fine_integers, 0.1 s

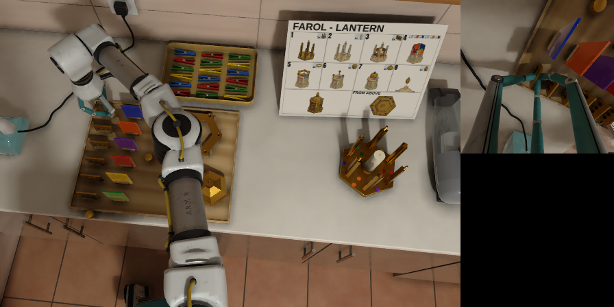R 677 21 942, 0 0 -100, -97 26 0, 0, tips 0 -10 198, 4 2 199, -3 2 200. Base. Camera 63 -264 2041, 36 -6 -93, -16 -99 0
67677,2117,94177,19087,-24943,11,0,0,-971,19818,436,193,19874,-302,165,19970,0,0,0

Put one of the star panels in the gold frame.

67672,2130,94202,19086,-24943,15,4270,0,1529,18718,-2714,-1584,18017,3150,-1836,17888,2,-8,0
